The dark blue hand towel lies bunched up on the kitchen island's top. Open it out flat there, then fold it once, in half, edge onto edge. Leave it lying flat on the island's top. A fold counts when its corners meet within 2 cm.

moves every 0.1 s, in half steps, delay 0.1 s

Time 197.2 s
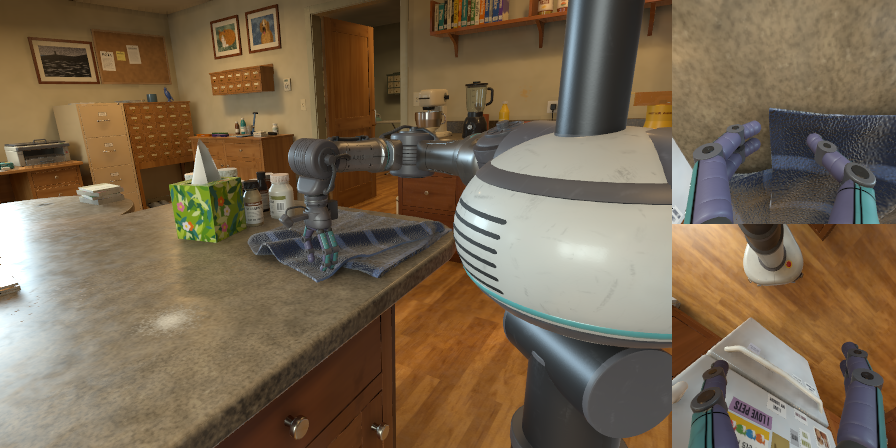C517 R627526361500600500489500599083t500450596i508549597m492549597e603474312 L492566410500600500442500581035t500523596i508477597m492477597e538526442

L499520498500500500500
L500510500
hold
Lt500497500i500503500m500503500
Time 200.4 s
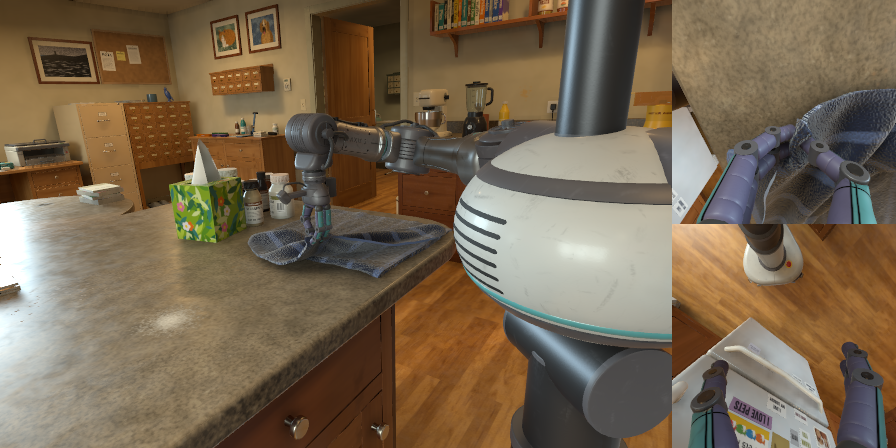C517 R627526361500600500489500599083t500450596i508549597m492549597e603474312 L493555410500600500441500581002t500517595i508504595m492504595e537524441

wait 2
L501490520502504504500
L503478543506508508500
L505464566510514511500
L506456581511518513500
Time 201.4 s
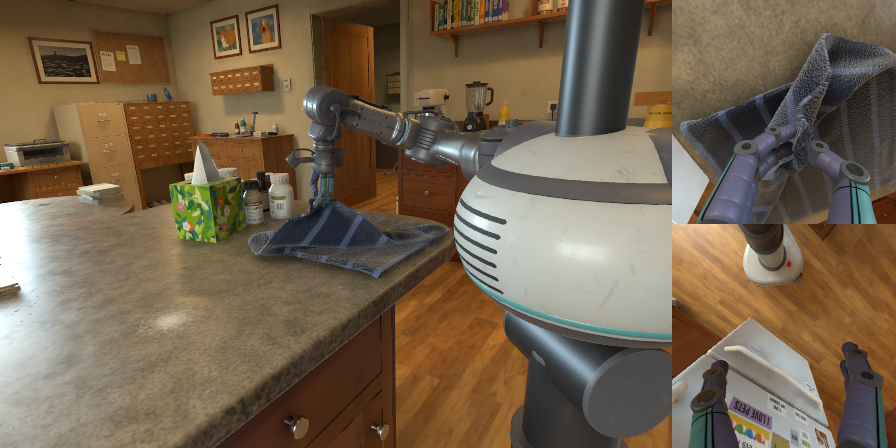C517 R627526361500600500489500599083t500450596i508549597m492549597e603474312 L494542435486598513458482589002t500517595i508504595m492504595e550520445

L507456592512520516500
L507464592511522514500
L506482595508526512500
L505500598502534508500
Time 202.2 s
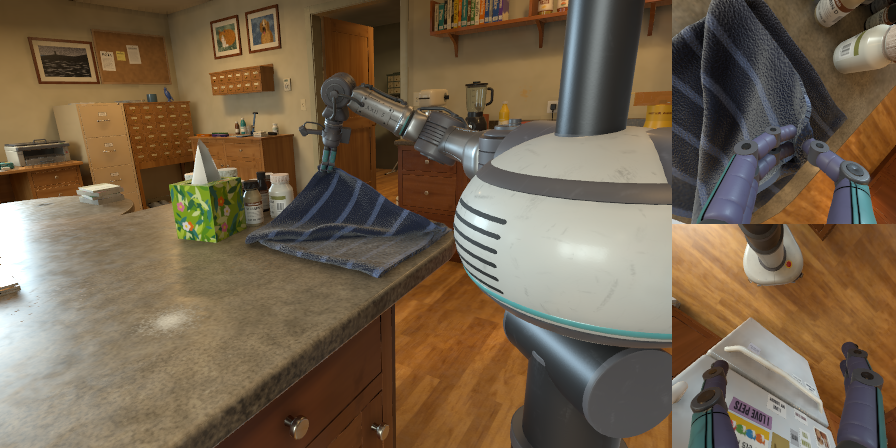C517 R627526362500600500489500599083t500450596i508549597m492549597e603474312 L497537477480594527503473596001t500517595i508504595m492505595e551520446

L506538590500538509500
L504544582505536515500
L503550574515534522500
L503552565521530525500
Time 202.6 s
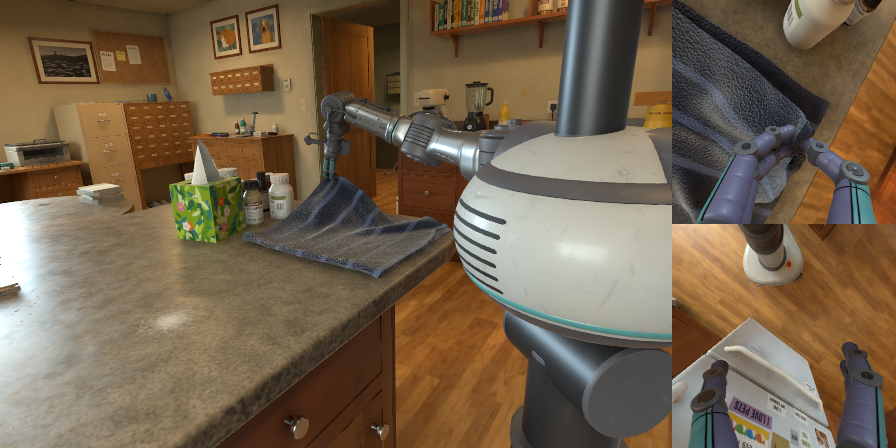C517 R627526361500600500489500599083t500450596i508549597m492549597e603474312 L497546496480592533531474591001t500517595i508504595m492505595e545521444

L505544551519524522500
L502532537515518517500
L501518520509510509500
L501506506504504503500
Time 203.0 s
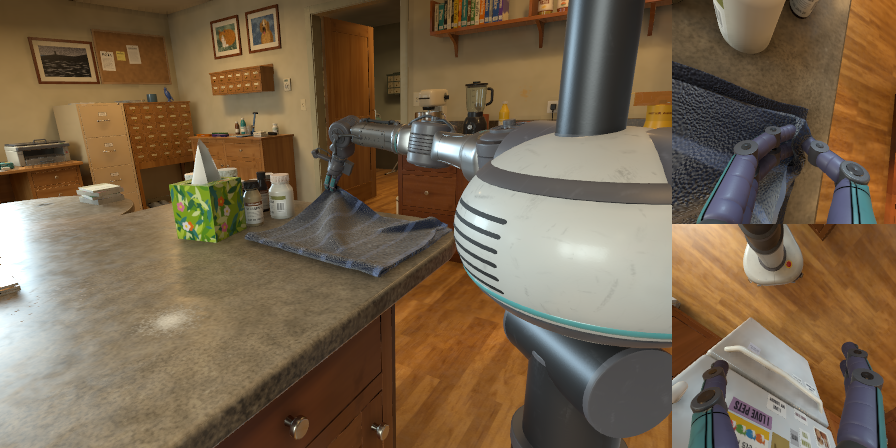C517 R627526362500600500489500599083t500450596i508549597m492549597e603474312 L498554506474584549550468581001t500517595i508504595m492505594e547522445

hold
hold
hold
hold
L498484505506500504500
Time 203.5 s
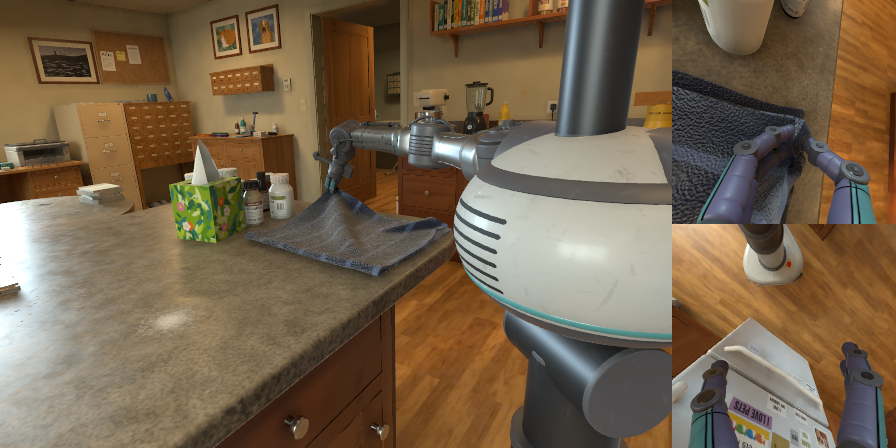C517 R627526361500600500489500599083t500450596i508549597m492549597e603474312 L498555506474583549550468580001t500517595i508504595m492505594e548522445

L494470512512500506500
L494464514512500507500
L495466513512502506500
L498478510508502503500
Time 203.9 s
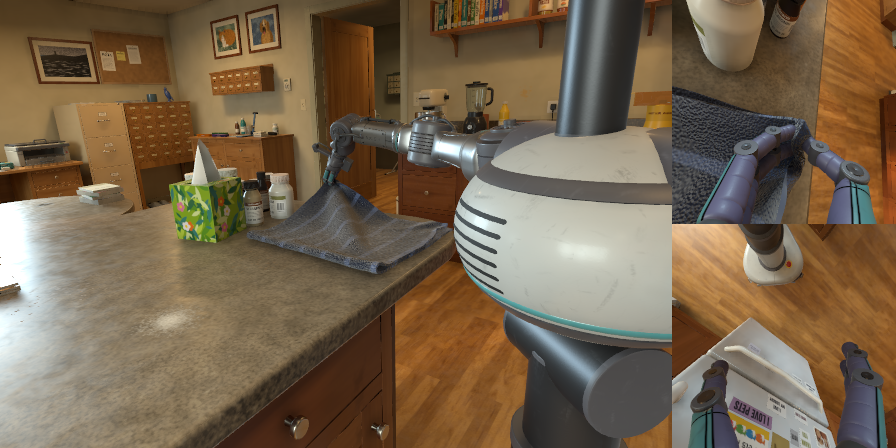C517 R627526361500600500489500599083t500450596i508549597m492549597e603474312 L497548509471577556552463577001t500517595i508504595m492505594e548521445

hold
L500498500
hold
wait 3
L499508503503500501500
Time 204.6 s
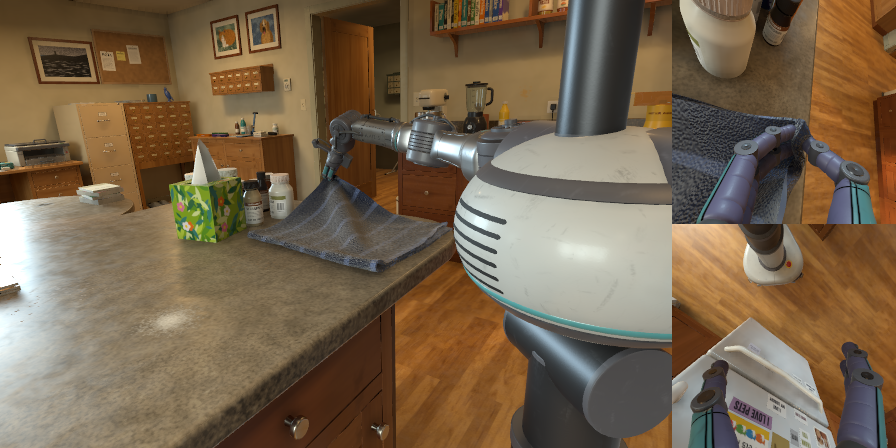C517 R627526361500600500489500599083t500450596i508549597m492549597e603474312 L497547510471577557552463576001t500517595i508504595m492505594e547521445

L498518505505500502500
L499528507506500504500
L500536509509500505500
L498540510510500506500
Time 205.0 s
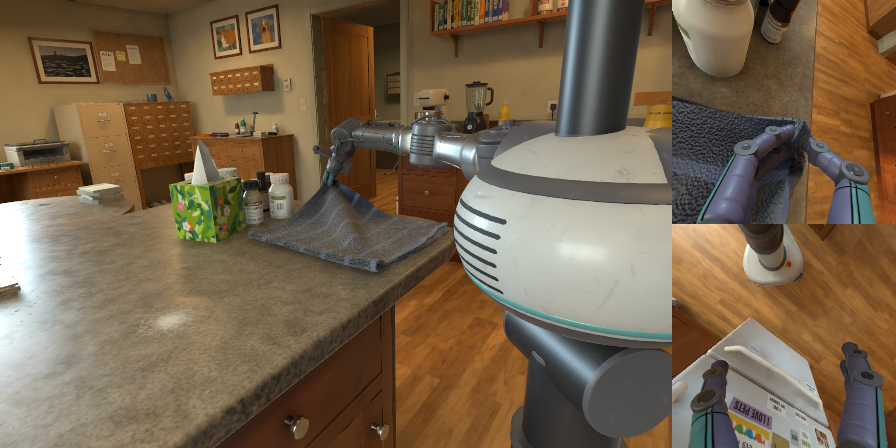C517 R627526361500600500489500599083t500450596i508549597m492549597e603474312 L497553511469573561553460575001t500517595i508504595m492505594e549522445

L498540510510500506500
L498540510511500504500
L498538510511498504500
L498532510509500505500
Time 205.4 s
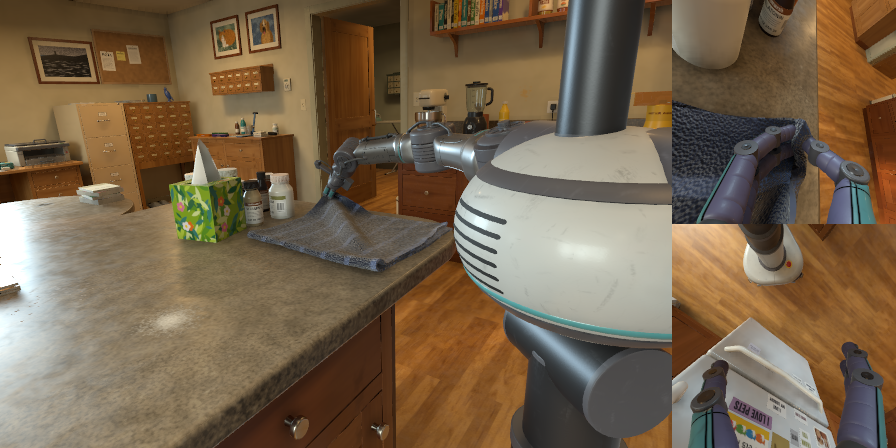C517 R627526361500600500489500599083t500450596i508549597m492549597e603474312 L496561514466567566554456572001t500517595i508504594m492505594e549524445

L499524507506500504500t500483493i500510494
L499512503t500488496i500502498m500501498
Lt500498499i500485502m500484502
Lt500506501i500475502m500473503
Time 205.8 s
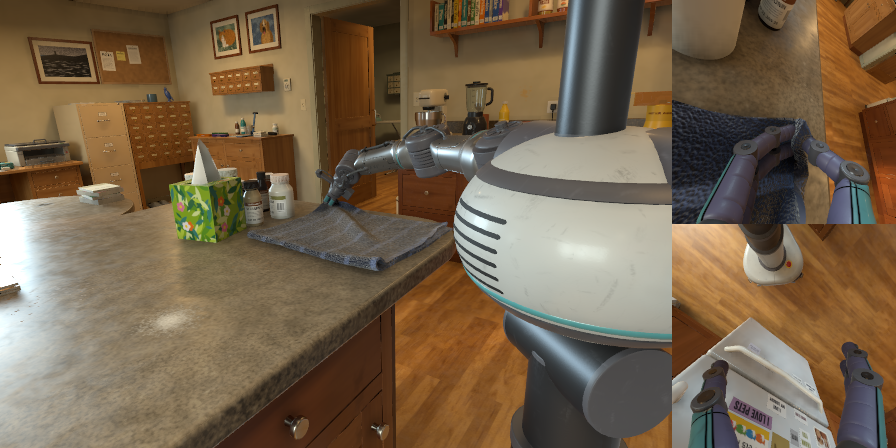C517 R627526361500600500489500599083t500450596i508549597m492549597e603474312 L496564515465564568555455570004t500516595i508500595m492501594e548525445

Lt500508501i500474501m500473502
Lt500508501i500483500
Li500492500m500492500
Lt500501500i500498500
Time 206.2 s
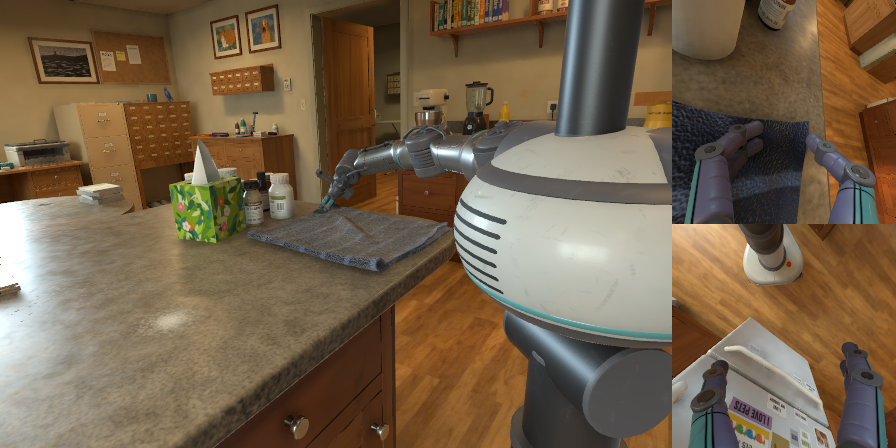C517 R627526361500600500489500599083t500450596i508549597m492549597e603474312 L496564515465564568555455570036t500524596i508477596m492477597e548525445

L499496498
L501472493
L506446488
L508432485
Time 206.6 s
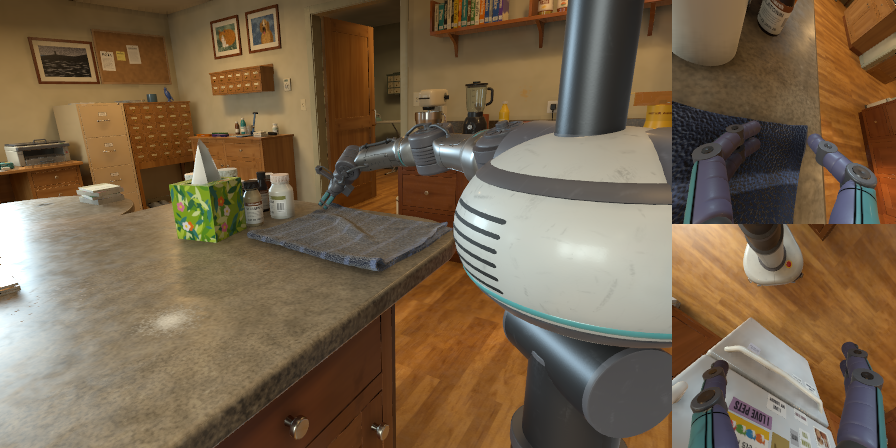C517 R627526362500600500489500599083t500450596i508549597m492549597e603474312 L497559513465564568555455570036t500524596i508477596m492476597e551523446

L508436485
L506460490m500501500
L503486496
hold
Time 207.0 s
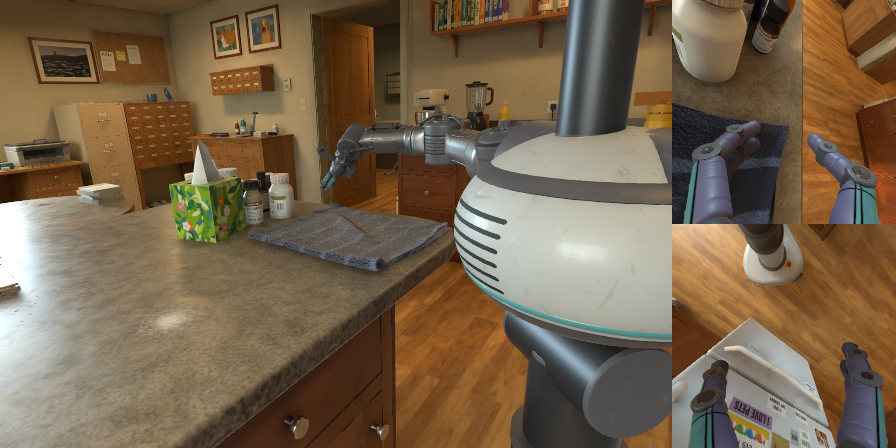C517 R627526361500600500489500599083t500450596i508549597m492549597e603474312 L498550511465564568555455570036t500524596i508477596m492477597e555521446

hold
hold
L514494489488500494500t500502500i500498500m500498500
L533488477474500488500t500505500i500495500m500494500
L554480465462500481500t500508500i500491500m500491500
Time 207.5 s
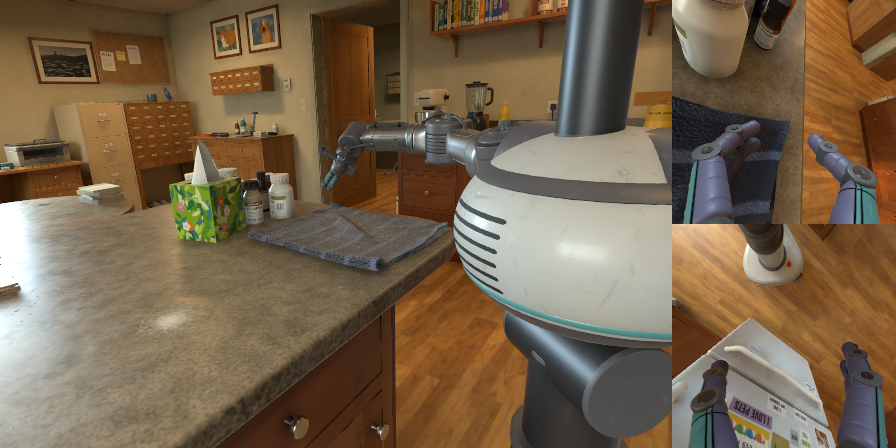C517 R627526362500600500489500599083t500450596i508549597m492549597e603474312 L501549509468572562553460574040t500526596i508475597m492475597e557520446

L565476455452500474500t500510500i500489500m500489500
L570476451447500472500t500511500i500489500m500489500
L570478451447500472500t500509500i500491500m500491500
L570480453447500472500t500506500
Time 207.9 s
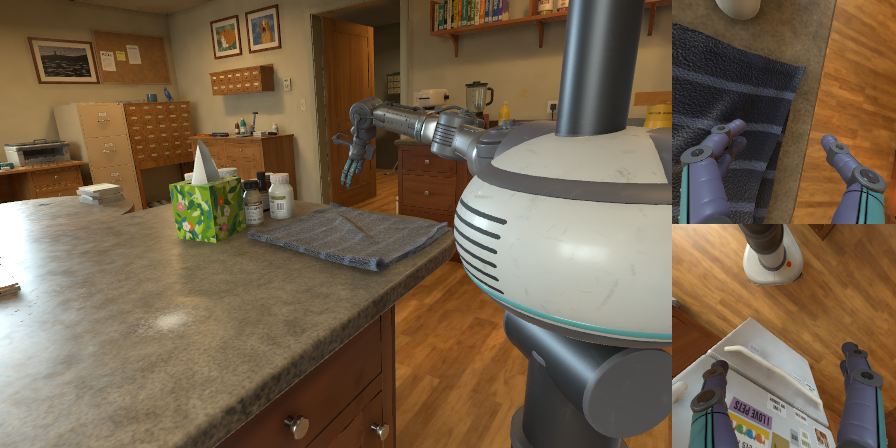C517 R627526361500600500489500599083t500450596i508549597m492549597e603474312 L516544499484594531547480586064t500538596i508463597m492463597e560519446

L572482452449500473500
L573482449461500479500
L576484446473502486500
L579488444488502493500e599484488
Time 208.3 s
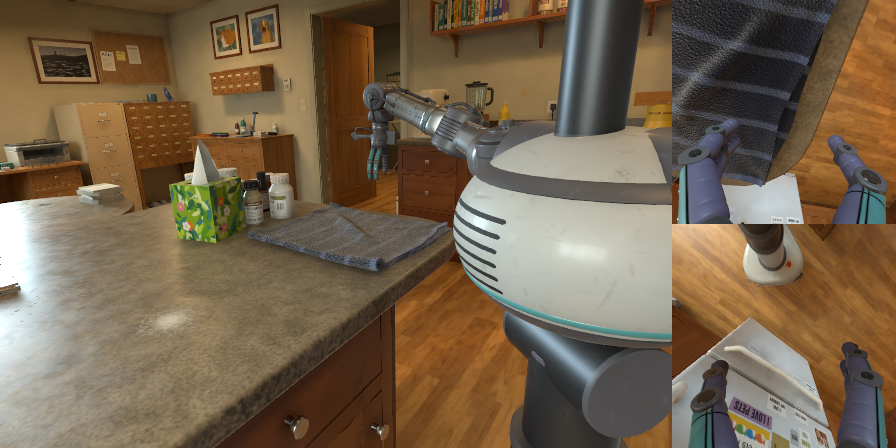C517 R627526362500600500489500599083t500450596i508549597m492549597e603474312 L532541487498600502546499589069t500541596i508460597m492460597e565517446

L580490441e614472474
L580492439497500499500e610464460
L576494441e594466455
L563494452e575468453
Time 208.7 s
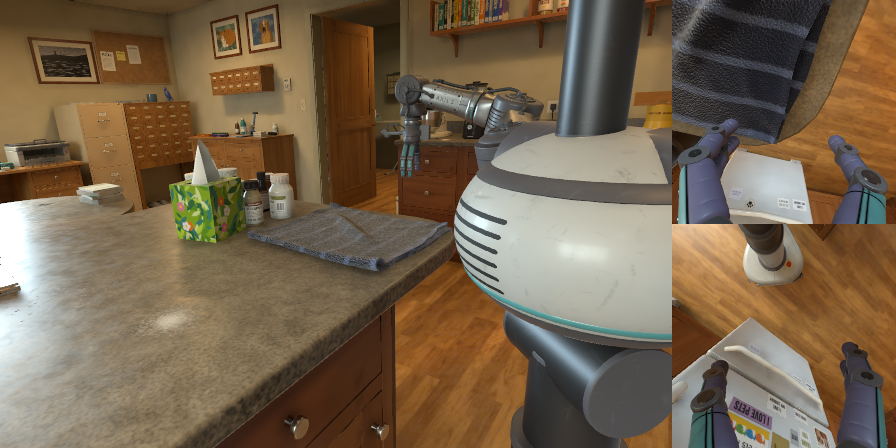C517 R627526361500600500489500599083t500450596i508549597m492549597e603474312 L549539475500600500546500589070t500541596i508460597m492460597e588511438

L547496464e551474462
L526498481e527486478
hold
hold
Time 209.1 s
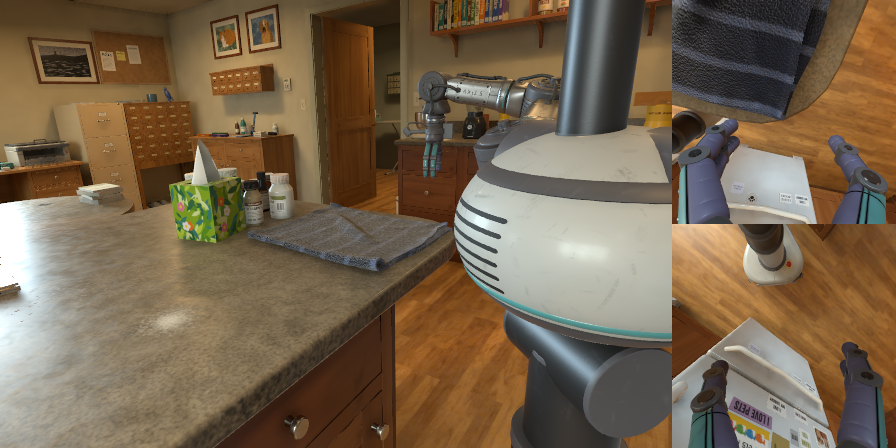C517 R627526361500600500489500599083t500450596i508549597m492549597e603474312 L555538470499600500546500589070t500541596i508460597m492460597e595507433

hold
hold
hold
hold
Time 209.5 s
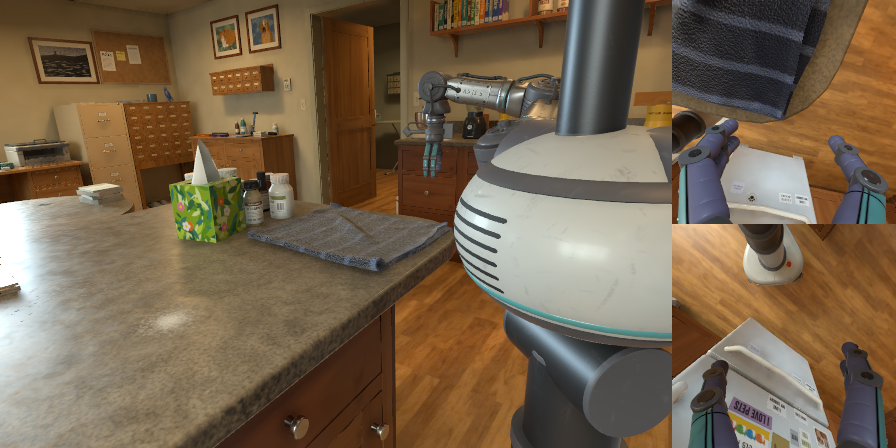C517 R627526361500600500489500599083t500450596i508549597m492549597e603474312 L555539470499600500546500589070t500541596i508460597m492460597e595507433

hold
hold
hold
hold
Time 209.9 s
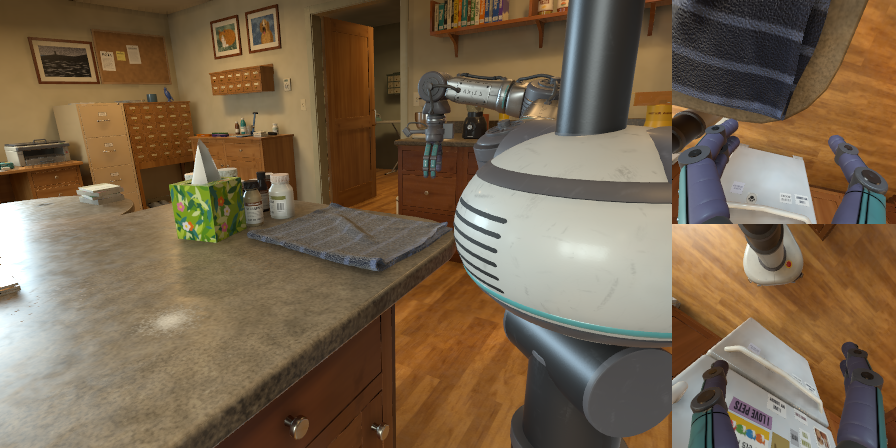C517 R627526361500600500489500599083t500450596i508549597m492549597e603474312 L555539470499600500546500589070t500541596i508460597m492460597e595507433

done
